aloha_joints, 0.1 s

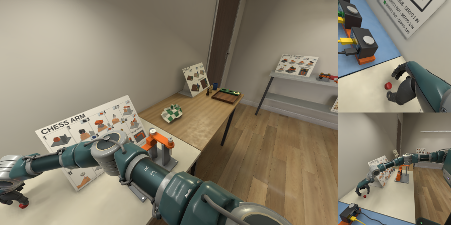R joints 82 -4 -98 49 75 -44 22, 678 191 824, 0 0 -100, 79 61 0, 43, tips 15 18 125, 23 75 126, 6 75 126, -10 40 66, -22 39 60. Torso joints 626. Base. Head -44 33. Camera 119 -63 1368, 60 -59 -54, -70 -72 0
[1.438, -0.066, -1.707, 0.847, 1.317, -0.773, 0.383, 0.44, 0.015, 0.018, 0.125, 0.023, 0.075, 0.126, 0.006, 0.075, 0.126, -0.010, 0.040, 0.066, -0.022, 0.039, 0.060, 0.626, 0.000, 0.000, 0.000, -0.769, 0.570]

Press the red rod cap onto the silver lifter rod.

[1.438, -0.061, -1.707, 0.853, 1.316, -0.772, 0.384, 0.44, 0.015, 0.018, 0.124, 0.023, 0.075, 0.126, 0.006, 0.076, 0.125, -0.010, 0.041, 0.065, -0.021, 0.039, 0.060, 0.626, 0.000, 0.000, 0.000, -0.768, 0.570]
